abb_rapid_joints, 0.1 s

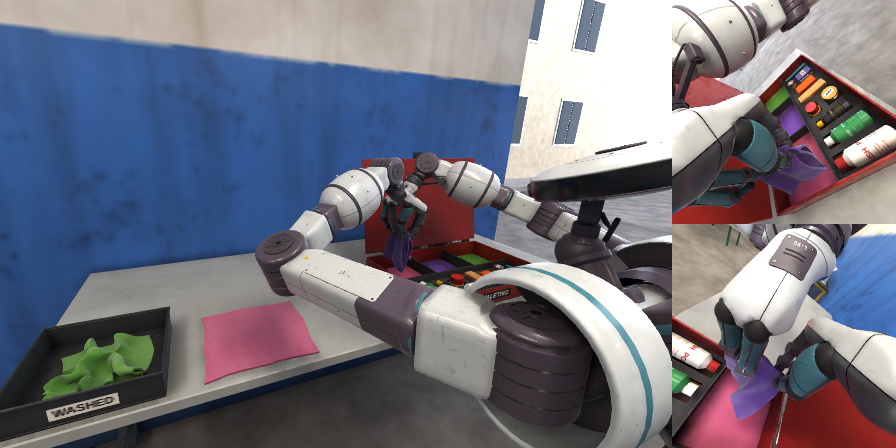R joints 127 35 -70 82 111 -80 -44, 817 -70 1030, 7 2 -100, 0 100 2, 2, tips 25 41 153, 34 65 155, 6 63 155. L joints 123 29 -65 98 95 -75 -25, 737 -70 1029, 19 -1 -98, 0 100 -1, 5, tips 19 -42 154, 30 -67 155, 5 -67 156. Torso joints 277. Base. Camera -115 588 1361, 88 -40 -28, -40 -91 2
T_ROB_R: MoveAbsJ [127.1,35.5,-70.5,81.7,111.1,-79.5,-43.5], vmax, fine, tool0;
T_ROB_R: g_MoveTo 2.0;
T_ROB_R: Set_thumb [25.4,41.4,153.3];
T_ROB_R: Set_index [33.9,64.7,155.3];
T_ROB_R: Set_middle [6.1,62.9,154.6];
T_ROB_L: MoveAbsJ [123.2,28.8,-65.3,97.8,95.4,-74.7,-24.8], vmax, fine, tool0;
T_ROB_L: g_MoveTo 4.9;
T_ROB_L: Set_thumb [19.1,-41.7,154.0];
T_ROB_L: Set_index [30.2,-67.2,154.9];
T_ROB_L: Set_middle [5.3,-66.7,155.6];
Set_torso [277.4];
Set_base [0.0,0.0,0.0];

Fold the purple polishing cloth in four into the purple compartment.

T_ROB_R: MoveAbsJ [127.2,35.4,-70.5,81.6,111.0,-79.6,-43.5], vmax, fine, tool0;
T_ROB_R: g_MoveTo 0.0;
T_ROB_R: Set_thumb [24.8,68.6,143.2];
T_ROB_R: Set_index [28.7,46.5,147.2];
T_ROB_R: Set_middle [6.7,53.7,150.0];
T_ROB_L: MoveAbsJ [123.1,29.0,-65.3,98.0,95.5,-74.7,-24.8], vmax, fine, tool0;
T_ROB_L: g_MoveTo 0.0;
T_ROB_L: Set_thumb [22.3,-60.7,148.0];
T_ROB_L: Set_index [29.5,-56.9,151.1];
T_ROB_L: Set_middle [6.4,-59.7,152.1];
Set_base [4.5,-18.8,0.0];
